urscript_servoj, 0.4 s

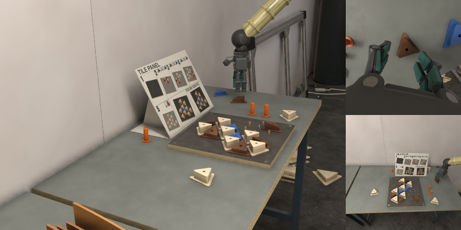R joints 148 50 -5 101 -53 -48 11, 647 -602 80, -1 2 -100, -8 -100 -2, 66. Torso joints 664. Base. Camera 1098 1192 625, -6 -93 -35, -100 8 -3
servoj([2.5870, 0.8658, -0.0806, 1.7557, -0.9227, -0.8464, 0.1882])
rq_move(104)
set_torso([0.664])
set_base([0.000, 0.000, 0.0000])

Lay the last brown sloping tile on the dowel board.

servoj([2.5396, 0.8787, -0.0771, 1.7263, -0.9348, -0.8223, 0.1972])
set_base([0.000, 0.000, 0.0002])
